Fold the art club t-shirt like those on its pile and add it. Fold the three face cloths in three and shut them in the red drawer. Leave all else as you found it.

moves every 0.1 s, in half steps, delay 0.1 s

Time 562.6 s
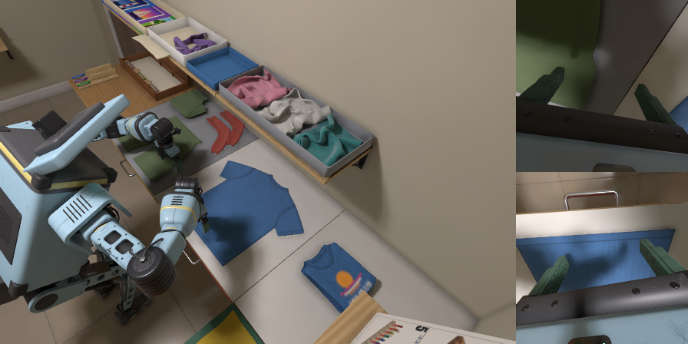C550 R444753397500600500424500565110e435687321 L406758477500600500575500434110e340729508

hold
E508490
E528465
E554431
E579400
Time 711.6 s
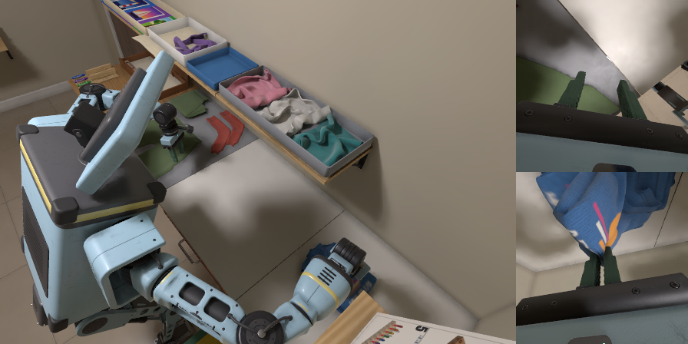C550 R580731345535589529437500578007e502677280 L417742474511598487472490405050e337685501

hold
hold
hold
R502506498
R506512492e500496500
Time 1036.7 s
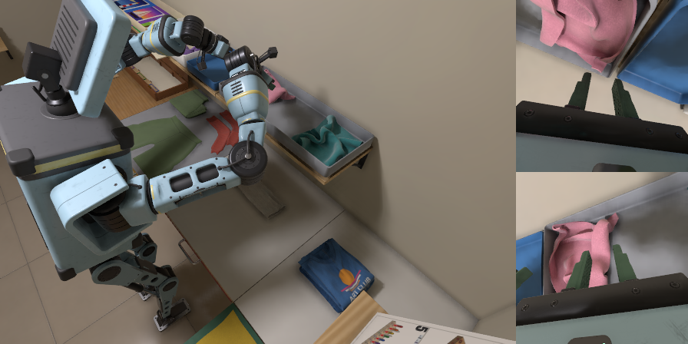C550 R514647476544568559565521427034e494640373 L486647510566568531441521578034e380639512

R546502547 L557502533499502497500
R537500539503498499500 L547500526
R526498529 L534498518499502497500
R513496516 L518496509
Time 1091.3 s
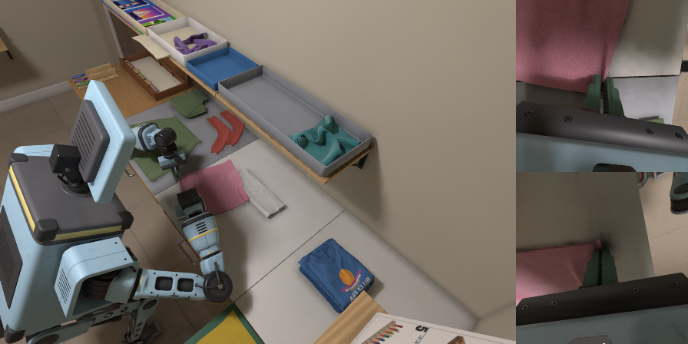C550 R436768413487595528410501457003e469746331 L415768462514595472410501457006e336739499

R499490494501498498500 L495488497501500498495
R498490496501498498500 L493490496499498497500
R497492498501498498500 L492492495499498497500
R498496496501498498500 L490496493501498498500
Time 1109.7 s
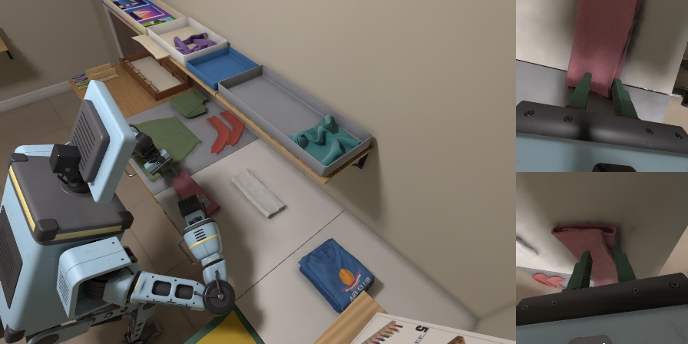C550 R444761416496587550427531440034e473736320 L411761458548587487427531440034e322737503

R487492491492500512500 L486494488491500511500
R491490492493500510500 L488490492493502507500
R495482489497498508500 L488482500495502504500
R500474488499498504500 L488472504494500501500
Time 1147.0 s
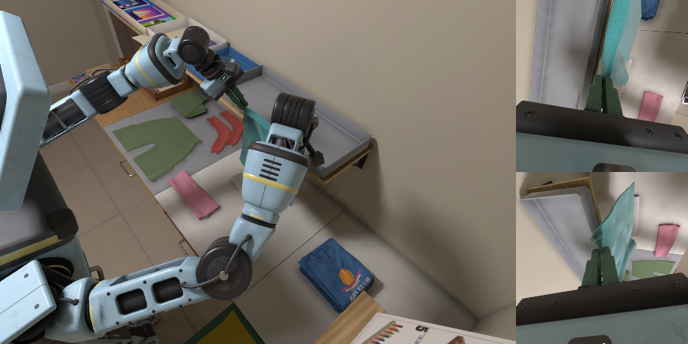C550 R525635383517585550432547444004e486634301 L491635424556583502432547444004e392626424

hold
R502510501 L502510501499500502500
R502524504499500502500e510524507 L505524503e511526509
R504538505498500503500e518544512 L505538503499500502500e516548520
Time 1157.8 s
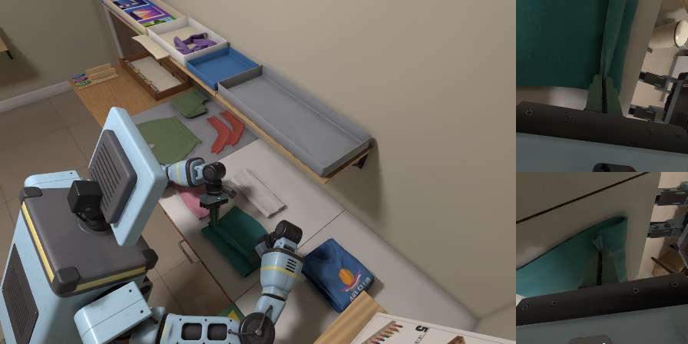C550 R499763363446584496435455439004e501725294 L462763401498581442435455439004e391743448

hold
hold
hold
R500500500500500500514 L499498502503500499515
R500498500501500498505 L499496502503500499505
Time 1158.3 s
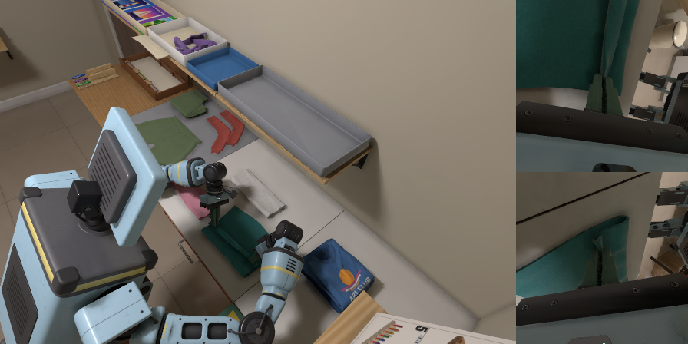C550 R499763363446584496435455439004e501725294 L462763401498581442435455439004e391743448

R500496500502500497504 L501496503501500498510
R500496500505500496500 L503496502502500497500
R501496503505500496511 L502496504505500496513
R502498504506500494500 L504496505506500494500
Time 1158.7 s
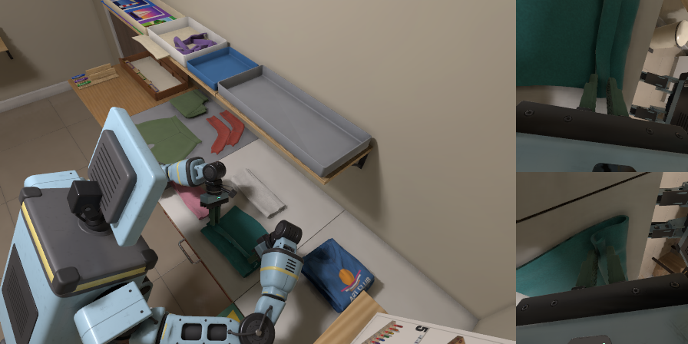C550 R499763363447585497434457438015e501725293 L462763401500582443434457438016e391743448

R504496505507500493504 L506496509507500493504
R508496506508500491500 L509496511510500492500
R511496509509500489508 L514496512511500491508
R514496512509500489500 L516496515511502491500
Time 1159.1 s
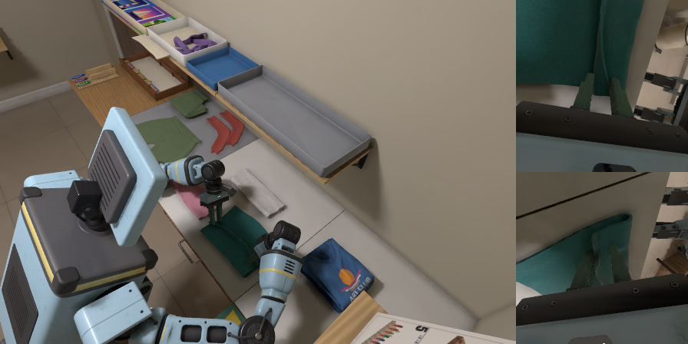C550 R500762364452588502432464436025e501724291 L463762403504586448432464436025e391741449

R517496514509500489500 L517496518511502491500
R519494515509500489500 L518496519512500489500
R516494515509500489500 L518496517511500491500
R509494511507500493500 L511496509506500494500
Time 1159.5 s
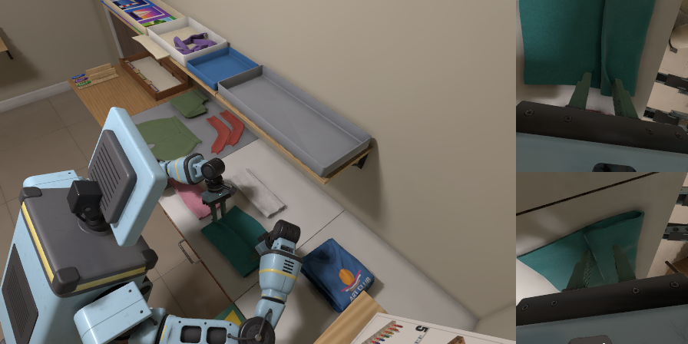C550 R504761367459591508430474434033e501723291 L467761407510589456429475434033e392739450

hold
hold
hold
R512494508503500495500 L509494511507500497500
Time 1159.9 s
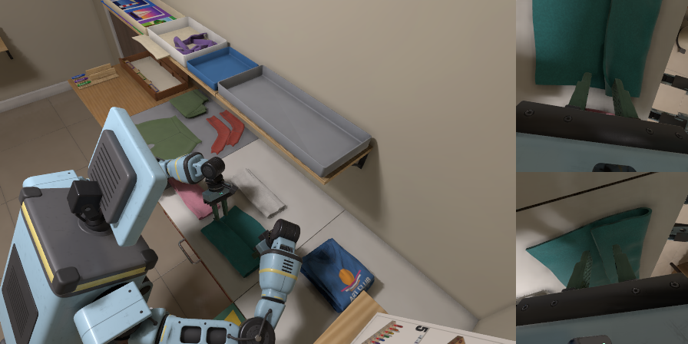C550 R505760368462592511429479433033e501723291 L468760408512590458429479433033e392738450

R524488518507498490500 L520488520512500493500
R531484525508498488500 L525482524514500493500
R533484527509500487500 L526482527514500493500
R531488525509500487500 L526486527513502492500
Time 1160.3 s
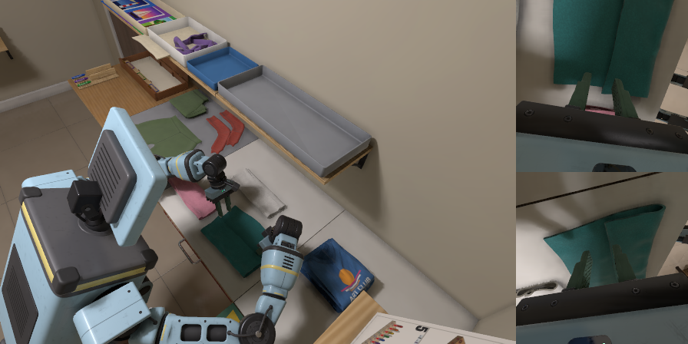C550 R510757372468594515429487431033e501722293 L472757412516593466428487432033e394734450

R528494526506500487500 L527492525512502493500
R528500526504500491500e501490520 L527500525509500497500e509480497
R529504522502500494500e500490522 L525504524507500497500e509482497
R526508522502500494500 L523508523507500497500
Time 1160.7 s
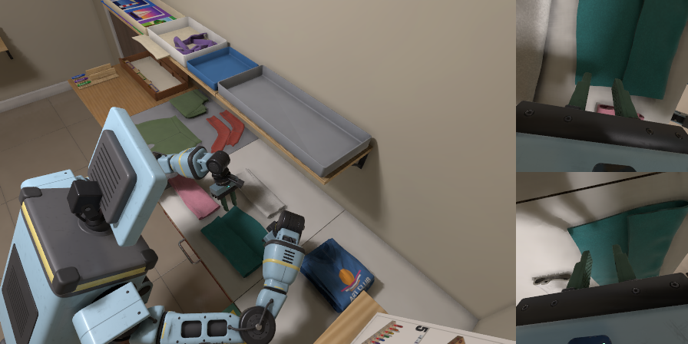C550 R516757378476595519428495431033e502720297 L478756418519594473427495432033e396730449

R523512523502500494500 L522510522
R518514519501500496500 L520512520504500498500
R517514514501500496500 L518514517504500498500
R512512511 L514512512
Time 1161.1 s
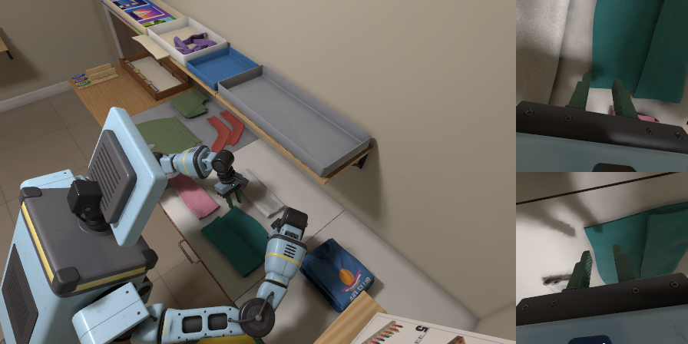C550 R521759382479596519428498431033e501720302 L483759422521595476427499432033e398728448

R512512508 L509510508503500499500
R507508504501500498500 L506506506
hold
hold
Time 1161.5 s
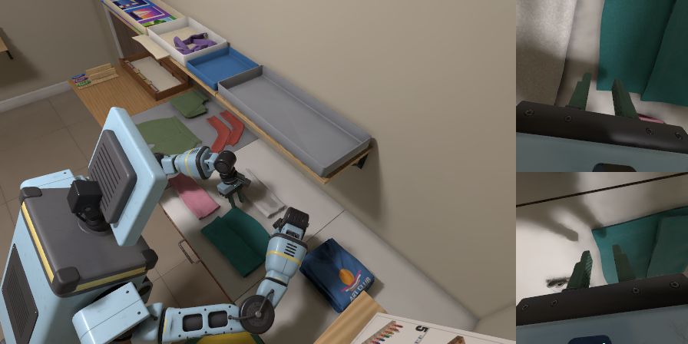C550 R523761384480596520428499431033e501721304 L485761424521595477427500432033e399728446

hold
R500512500 L499514497500498500500
R501526498498502499500 L498528496
R499532497 L498536496
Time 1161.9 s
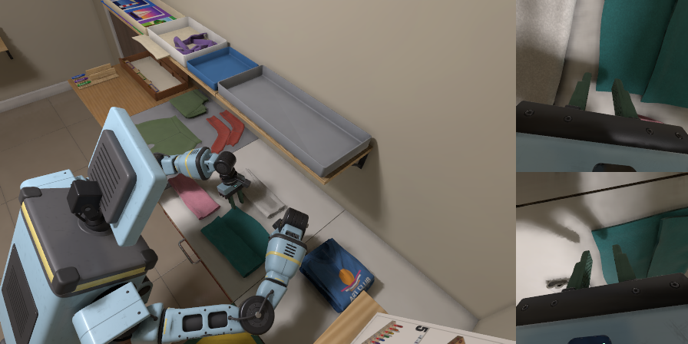C550 R523763384481596520428500431033e501721304 L484763423521595478427500431033e399729446

R498528499 L499530497
R498516499501500498500 L499518497
hold
L498500499
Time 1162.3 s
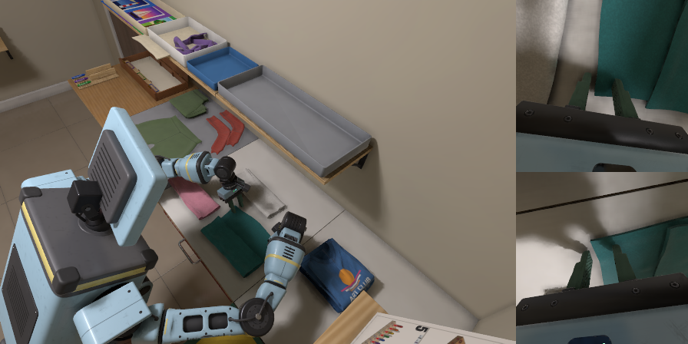C550 R523768383482596520427500431033e501724303 L484768423521595478427500431033e398732446

hold
L500502500
R500504500
R500506500 L501506498
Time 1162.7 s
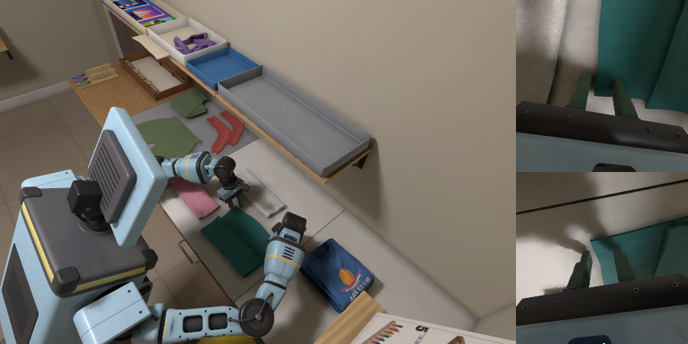C550 R523768383482596520427500431033e501724303 L484768423521595478427500431033e398732446

R499506502 L501508498
R499506502 L503508499
R499508502 L503508499
hold
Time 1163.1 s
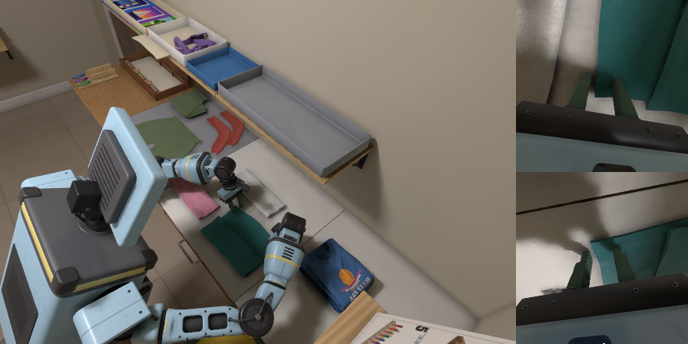C550 R523768383482596520427500431033e501724303 L484768423521595477427500431033e398732446

hold
R499508502500500500495 L498508499501500498494
R497508501
R497506498500500500494 L498508496500498500492
R497508498 L498508496
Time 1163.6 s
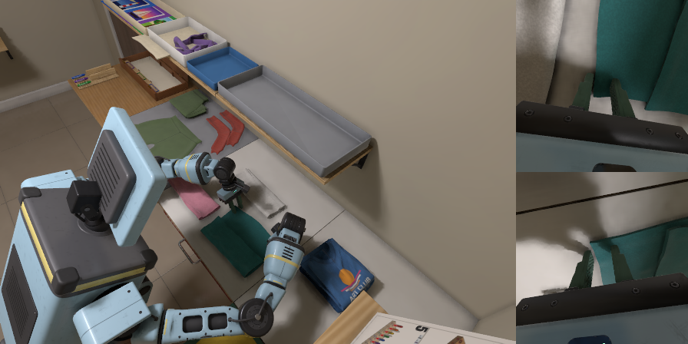C550 R522768383482596520427500431028e501724303 L484768422522595478427501431027e398733446

R497508498500500500494 L497508498502500501495
R496508495 L495508497
R496508495500500500495 L497508498500500500494
R496508495 L496508495
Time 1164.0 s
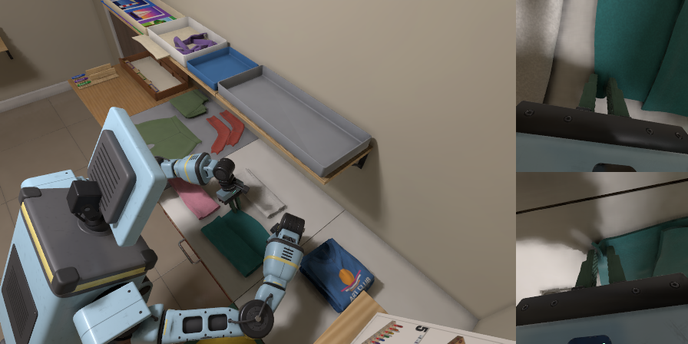C550 R522768383482596520427500431016e501725302 L483768422522595478428501431016e398733446

R497508498500500500497 L497508498500500500497
R495508497 L495508497
R495508497500500500495 L497510498501500503495
R496508495 L495508497
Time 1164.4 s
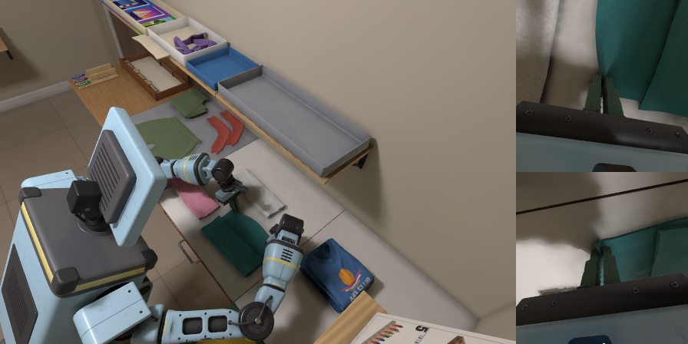C550 R521768382482596520427501431006e501725301 L483768421522595478428501431005e397734447

hold
R498508499499500502500 L498510499500500500500
hold
hold
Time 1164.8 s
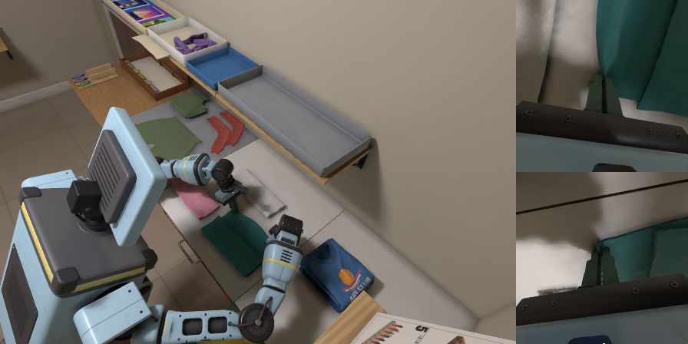C550 R520768382482596520427501431004e501725300 L482768420522595478428500431004e397734447

L500508500
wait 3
R496504495499500502500 L497502498
R494498494498500503500 L495496497499500502500
R493490493499500504500 L493488493496500502500
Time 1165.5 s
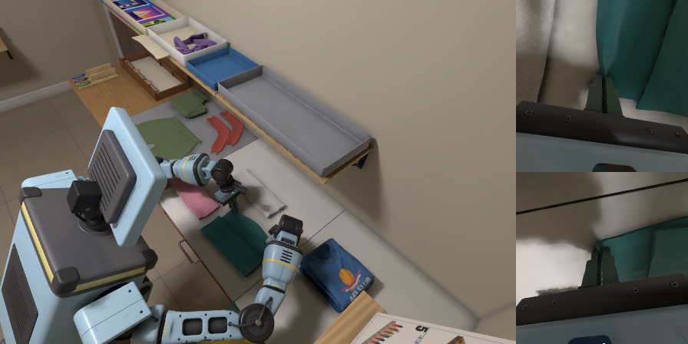C550 R520768381481596520427500431004e501725300 L482768420522595478428500431004e397734447

R489482491499500504500 L491480492494500501500
R486476486497500505500 L488474489494502501500
R483474486497500505500 L486474486494502501500
R481474485501500503500 L484474485497500498500
